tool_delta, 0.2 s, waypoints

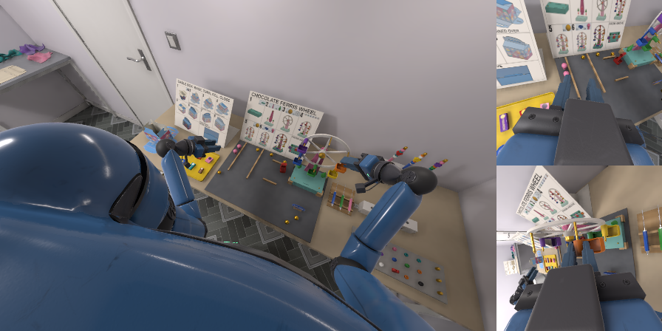R 383 533 362, -26 66 71, 69 64 -34, 16. L -156 606 509, 67 53 51, 61 0 -79, 33. Base. Camera 823, 0 84 55, 100 0 0

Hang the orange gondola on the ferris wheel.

R501499500500500500494 L500500500 B500500500
